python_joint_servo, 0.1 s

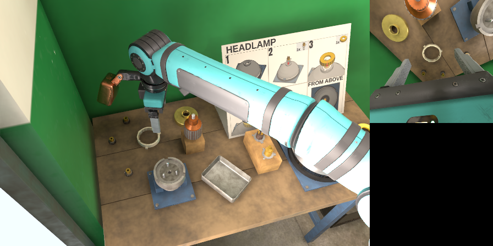R joints -9 19 78 0 83 -35, 836 129 143, 0 0 -100, -71 71 0, 96. Camera 368 414 813, 47 -38 -80, -64 -77 -1
arm.servo_j([-0.166, 0.324, 1.361, -0.004, 1.455, -0.618])
arm.gripper.move(0.096)

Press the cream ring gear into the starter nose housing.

arm.servo_j([-0.186, 0.403, 1.360, 0.002, 1.371, -0.878])
